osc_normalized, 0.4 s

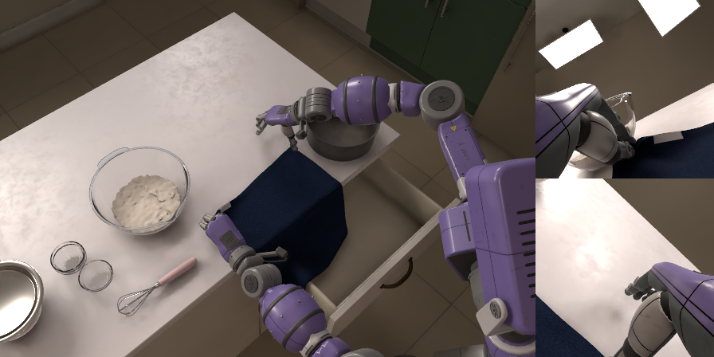R 530 -599 933, 2 -3 -100, 88 -47 4, 96, tips 15 -12 123, 21 104 125, 4 107 125, -12 107 122. L 674 -315 944, 45 -60 -66, -51 44 -74, 0, tips 13 -40 125, 20 -50 126, 3 -49 126, -12 -47 122. Camera 510 310 2047, 3 -57 -82, -100 -5 0

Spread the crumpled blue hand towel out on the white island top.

[-0.023, 0.312, 0.141, -0.195, 0.036, 0.362, -1.00, 0.000, 0.000, 0.000, 0.000, 0.000, 0.000, 0.000, 0.000, 0.000, 0.000, 0.000, 0.000, 0.000, 0.000, 0.000, 0.000, 0.000, 0.000, 0.99, 0.000, 0.000, 0.000, 0.000, 0.000, 0.000, 0.000, 0.000, 0.000, 0.000, 0.000, 0.000]
